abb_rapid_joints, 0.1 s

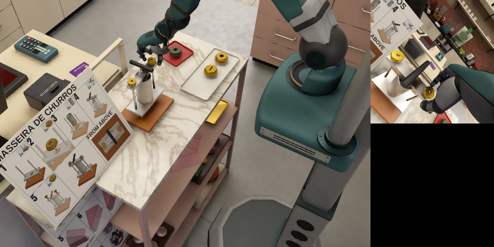R joints 1 40 116 -11 -8, 591 4 212, -3 -8 -100, 99 9 -4, 27, tips 15 18 124, 15 76 126, 6 44 74. Torso joints 938. Base. Camera -27 812 1135, 32 -53 -78, -86 -51 0
MoveAbsJ [0.7,40.5,115.7,-11.1,-7.6], vmax, fine, tool0;
g_MoveTo 26.7;
Set_thumb [15.0,18.0,124.2];
Set_index [15.0,75.6,125.7];
Set_middle [6.1,43.7,74.2];
Set_torso [937.6];
Set_base [0.0,0.0,0.0];

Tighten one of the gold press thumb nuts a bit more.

MoveAbsJ [0.1,40.4,116.2,-12.2,-14.6], vmax, fine, tool0;
g_MoveTo 26.6;
Set_thumb [14.8,18.2,124.2];
Set_index [15.0,75.5,125.7];
Set_middle [6.6,43.9,73.8];
